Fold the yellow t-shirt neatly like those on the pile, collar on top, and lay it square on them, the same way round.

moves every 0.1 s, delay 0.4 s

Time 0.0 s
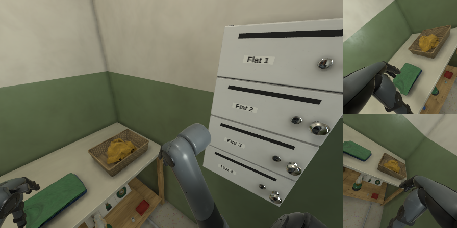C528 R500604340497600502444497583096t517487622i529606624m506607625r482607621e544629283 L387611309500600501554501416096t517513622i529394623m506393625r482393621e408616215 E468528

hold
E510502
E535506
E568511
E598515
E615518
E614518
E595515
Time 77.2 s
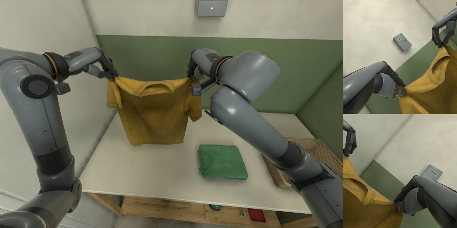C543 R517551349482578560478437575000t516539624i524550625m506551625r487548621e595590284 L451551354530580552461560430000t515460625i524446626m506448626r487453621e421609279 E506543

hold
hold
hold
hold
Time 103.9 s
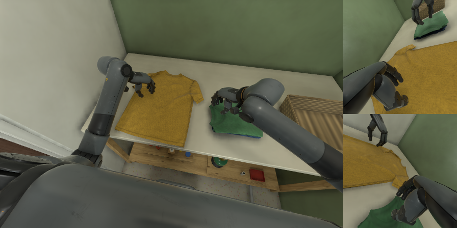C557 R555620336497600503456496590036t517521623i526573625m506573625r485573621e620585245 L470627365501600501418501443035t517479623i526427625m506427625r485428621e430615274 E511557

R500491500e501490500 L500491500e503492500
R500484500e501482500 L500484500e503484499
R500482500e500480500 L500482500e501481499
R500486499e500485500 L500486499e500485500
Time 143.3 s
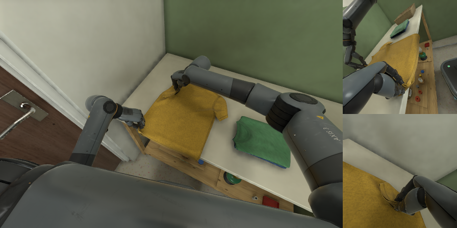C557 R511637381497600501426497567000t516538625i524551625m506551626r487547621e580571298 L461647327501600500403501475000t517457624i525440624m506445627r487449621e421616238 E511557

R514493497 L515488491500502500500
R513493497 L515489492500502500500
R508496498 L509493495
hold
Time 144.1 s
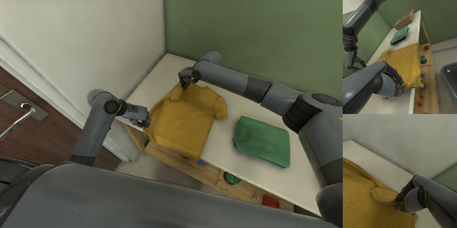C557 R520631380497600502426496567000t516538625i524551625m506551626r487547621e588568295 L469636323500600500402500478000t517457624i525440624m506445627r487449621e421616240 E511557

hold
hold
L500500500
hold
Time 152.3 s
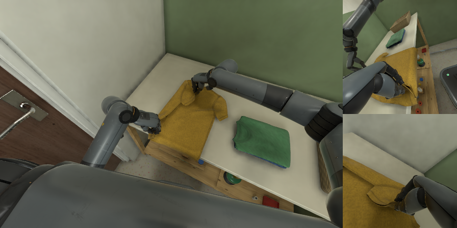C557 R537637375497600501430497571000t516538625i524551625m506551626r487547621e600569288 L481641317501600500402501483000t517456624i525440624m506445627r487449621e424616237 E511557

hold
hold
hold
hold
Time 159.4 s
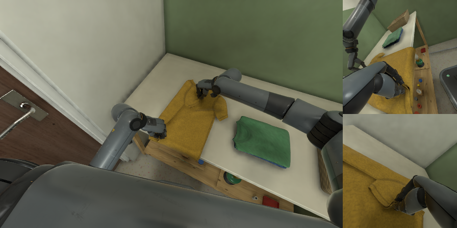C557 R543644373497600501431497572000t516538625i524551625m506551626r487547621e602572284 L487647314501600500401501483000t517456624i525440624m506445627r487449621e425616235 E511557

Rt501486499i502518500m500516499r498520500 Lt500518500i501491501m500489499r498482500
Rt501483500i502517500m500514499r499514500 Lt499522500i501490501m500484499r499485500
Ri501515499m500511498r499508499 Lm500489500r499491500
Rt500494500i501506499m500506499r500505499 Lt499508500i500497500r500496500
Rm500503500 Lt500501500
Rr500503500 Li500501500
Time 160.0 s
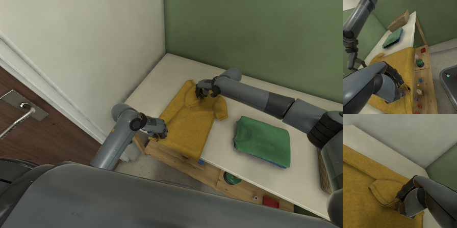C557 R543644373497600501431497572004t516537623i524557626m506560626r486559622e602572284 L487647314501600500401501483006t518461623i525437624m506440625r486440621e425616234 E511557

hold
Lm500501499
hold
hold
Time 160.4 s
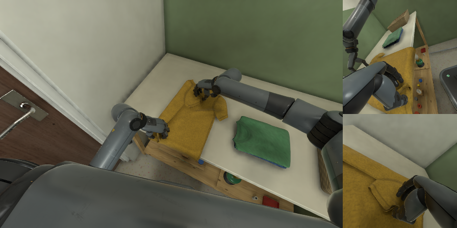C557 R543644373497600501431497572030t517523624i526570624m506570624r485570621e603572284 L487647314501600500401501483031t517477623i526430624m506429625r485430621e425616234 E511557

hold
R501490500t500496500i500503500m500504500r500504500 L502491500t500504500i500496500m500496500r500496500e504501503
R502481499t500495500i500505500m500505500r500505500 L504481501t500505500i500495500m500494500r500495500
R503477499 L504477502
R505480497 L507479501500501500500
R513487493500499500500r500501500 L519487495500505500500i500499500
R523495488500498500500 L532496489500510500500e509504514
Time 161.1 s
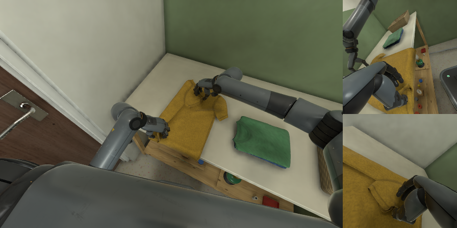C557 R544643373497600501431497572031t517523624i526571624m506571624r485571621e603571284 L487646314501600500401501483031t517477623i526430625m506430624r485429621e426617235 E511557

R528498485500497500500 L538499486500511500500
R529498485500496500500 L540499485500511500500
R528498485500496500500 L538500486500512500500
R527499485499497500500 L537500487500512500500e517505518
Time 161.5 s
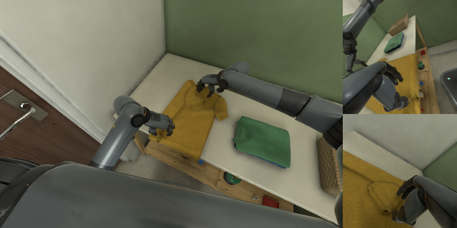C557 R548635370497600502430497572040t517518624i526575624m506575624r485575621e608567282 L494637313501600500401501489040t517481623i526425625m506425624r485425621e427618240 E511557

R527500486499497500500e513491485 L538500486500511499500
R528500486500497500500 L540501485500511499500
R528500485500497500500 L539501485500511500500e511498527
R526501485499497500500 L536502486500511500500
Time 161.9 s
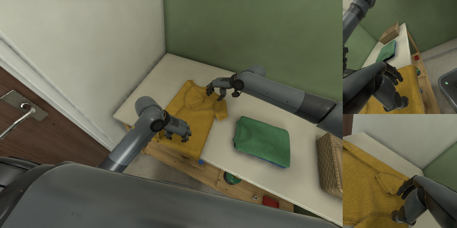C557 R561634364497600502427496568040t517518624i526575624m506575624r485575621e615565274 L511637307500600500400500507040t517481623i526425625m506425624r485425621e432620248 E511557

R518506491 L525508490e507498514
R510512496 L515514494499502499500
R505514498 L509516495
R504513498500500500500 L508515495500500499500e497500501
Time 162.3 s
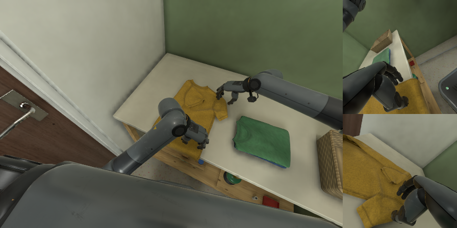C557 R571634359497600502424496565040t517518624i526575624m506575624r485575621e621561267 L526638301500600500402500521040t517481623i526425625m506425624r485425621e439621257 E511557

R503507499 L505509497
hold
L500500500
hold
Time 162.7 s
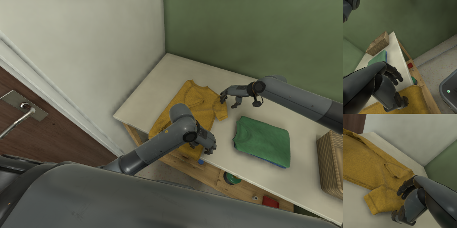C557 R577638356497600501423497564040t517518624i526575624m506575624r485575621e622562265 L535643298500600499404500527040t517481623i526425625m506425624r485425621e442620260 E511557

R500501500 L500501500
R500506500 L500504500
R499511500 L500508500
R499513500 L500510500
R499513500 L500510500
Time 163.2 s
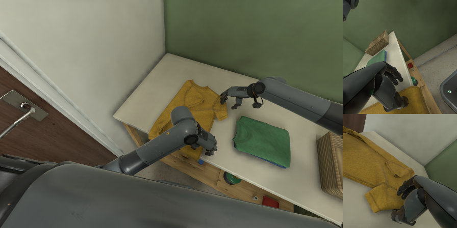C557 R578640356497600501423497564040t517518624i526575624m506575624r485575621e622563264 L536645297501600500404501527040t517481623i526425625m506425624r485425621e441620261 E511557

R498513501 L501509500
R499512501 L501509500
R500507501 L500505500
hold
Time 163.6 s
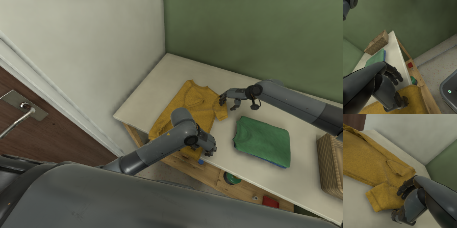C557 R578644356497600501423497564040t517518624i526575624m506575624r485575621e621565265 L536648297500600500404501527040t517481623i526425625m506425624r485425621e440620261 E511557

hold
hold
Ri500500501
Rt500505500i500497500m500496500r500496500 Lt500496500i500504500m500504500r500505500
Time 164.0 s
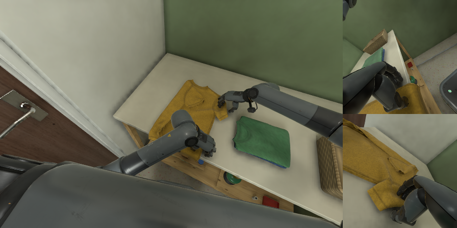C557 R577649356497600501423497564040t517518624i526575624m506575624r485575621e619568266 L537651297500600500404501527040t517482623i526425625m506425624r485425621e440620261 E511557

Ri500496500r500495500 Li500505500
Rt500505500i500495500m500496500 Lt500495500m500504500r500505500
Rt500504500i500496500m500496500r500495500 L500503500i500504500m500504500r500505500
Rt500504500i500496500m500496500r500495500 Li500504500m500504500r500505500
Rt500504500i500495500m500496500r500495500 Lt500496500i500504500m500504500r500505500
Rt500504500i500495500m500496500r500495500 Li500505500m500504500r500506500
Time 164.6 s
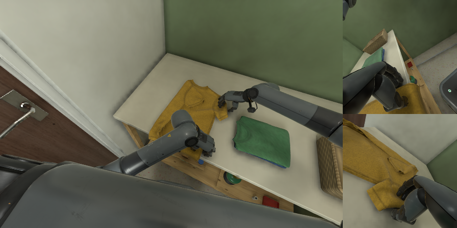C557 R577649356497600501423497564033t517522624i526572624m506572624r485571621e620568266 L536651297500600500404500527036t516480623i526429625m506428624r485429621e440620261 E511557

Rt500504500i500495500m500496500r500495500 Lt501495500i500505500m500504500r500506500
Rt500504500i500495500m500496500r500495500 Lt501495500i500505500m500504500r500506500
R501501500t500504500i500495500m500496500r500495500 Lt501494500i500505500m500504500r501506500
Rt500504500i500495500m500496500r500495500 Li500505500m500504500r501506500
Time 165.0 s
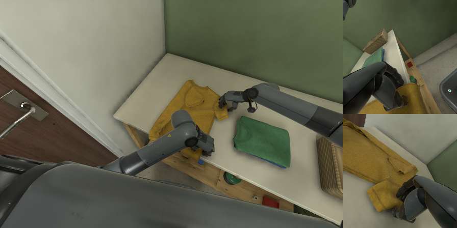C557 R577649356497600501423497564024t517526624i525568625m506567624r486566621e620568266 L536651297500600500404500527030t516479623i525433625m506432624r486435621e440620261 E511557

Rt500505500i499495500m500495500r500495500 Lt500494500i500505500m500504500r501506500
Rt500505500i499494500m500495500r500495500 Lt500493500i500505500m500504501r501506500
R500501500t500505500i499494500m500495500r500495500 Lt500493500i500505500m500504501r501506500
Rt500505500i499494500m500495500r500495500 Lt501492500i499505500m500505500r501506499
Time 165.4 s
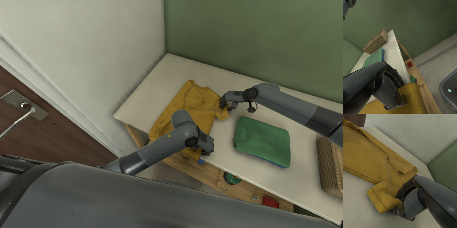C557 R578648356497600501423497564016t517530624i525563625m506563624r486561621e620568266 L536651297500600500404500527023t516477624i525439625m506436624r486441621e440620261 E511557

Rt500505500i499493500m500495500r500494500 Lt501498500i499506500m500506500
Rt500506500i499492499m500495500r501494500 Lt501499499i499506499m500506499
Rt500507499i499492498m500494499 Li499506499m500505500
Rt500504499i500495499m500493499 Lm500506500
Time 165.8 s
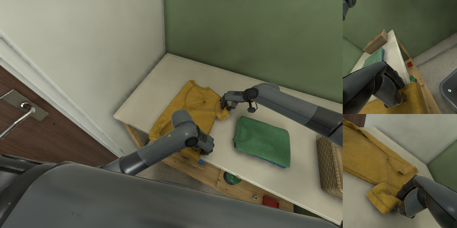C557 R578648356497600501423497564006t517535624i524557625m506558625r487555621e620568266 L536651297500600500404500527014t516473624i524444625m506441625r487448622e440620261 E511557

R501501500m500493499 L500502500m500505500
R500494501t501516495i499492497m500496497 L498496500t502488498i500504499m500502499
R498486502t503527490i499485494m500494495 L497489501t503477494i499510496m500503497
R496479503t505536484i498480491m500491494 L496484502t504469489i499515493m500506496
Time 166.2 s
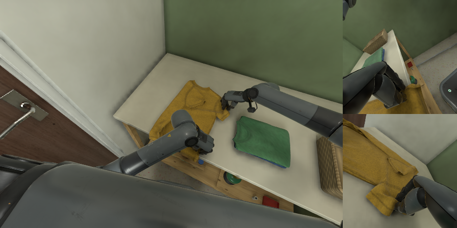C557 R577648356497600501423497564001t517536625i524553626m506554626r487548621e620568266 L537651297500600500404500527006t516473624i524451624m506448625r487452621e440620261 E511557

R494477504m500490495 L495483502t503472489i499516492m500507496
R488476507e500488506 L492483504t504472489m500507496
R481476511 L489484507m500508496
R478475513 L487485508
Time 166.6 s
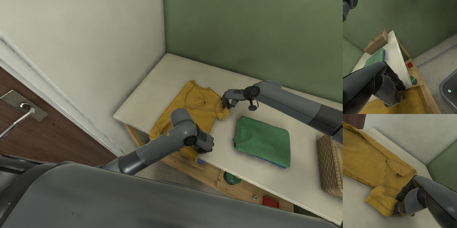C557 R576644356497600501423497564000t516537625i524553626m506554625r487548621e620566266 L535648297500600500404501527000t517467623i524452624m506451624r487452621e440620261 E511557

R478476513 L488485508
R486484508 L492490505t505474489
hold
hold
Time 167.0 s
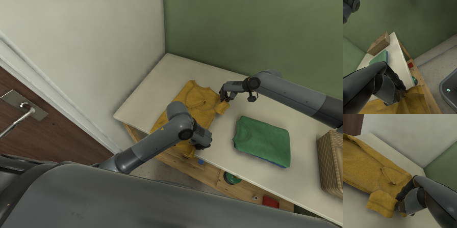C557 R572635359497600501423497564000t516538625i524553626m506554625r487548621e620562268 L532641299501600500404501527000t515464623i523454623m506452624r487452621e438620263 E511557

hold
hold
hold
hold
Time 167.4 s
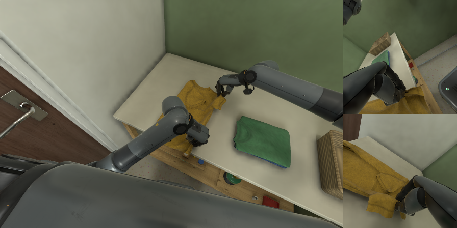C557 R566628363497600501423497564000t516538625i524553626m506554625r487548621e618560272 L529637301501600500404501527000t515464623i523454623m506452624r487452621e437619264 E511557

R500500500
R498500501 L499500500
R489498506500501500500 L493499504
R480496511500502500500 L487499508
